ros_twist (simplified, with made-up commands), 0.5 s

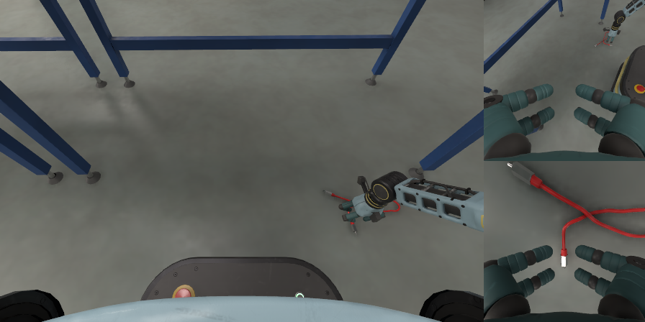R 384 -390 42, -1 0 -100, 8 -100 0, 26, tips 19 -21 109, 19 21 109, -19 21 109, -19 -21 109. L 381 382 561, 45 -60 -66, -86 -50 -13, 26, tips 19 21 109, 19 -21 109, -19 -21 109, -19 21 109. Base. Head 0 57. Camera 121 0 799, 54 0 -84, 0 -100 0

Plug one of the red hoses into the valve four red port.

right_twist: {linear: {x: 0.003, y: 0.002, z: -0.005}, angular: {x: 0.01, y: 0.00, z: -0.01}}
right_gripper: {position: 0.026}
right_thumb: {thumb_x: 0.000, thumb_y: 0.000, thumb_z: 0.000}
right_index: {index_x: 0.000, index_y: 0.000, index_z: 0.000}
right_middle: {middle_x: 0.000, middle_y: 0.000, middle_z: 0.000}
right_ring: {ring_x: 0.000, ring_y: 0.000, ring_z: 0.000}
left_twist: {linear: {x: 0.000, y: 0.000, z: 0.000}, angular: {x: 0.00, y: 0.00, z: 0.00}}
left_gripper: {position: 0.026}
left_thumb: {thumb_x: 0.000, thumb_y: 0.000, thumb_z: 0.000}
left_index: {index_x: 0.000, index_y: 0.000, index_z: 0.000}
left_middle: {middle_x: 0.000, middle_y: 0.000, middle_z: 0.000}
left_ring: {ring_x: 0.000, ring_y: 0.000, ring_z: 0.000}
cmd_vel: {linear: {x: 0.000, y: 0.000}, angular: {z: 0.000}}
head: {pan: 0.00, tilt: 0.00}
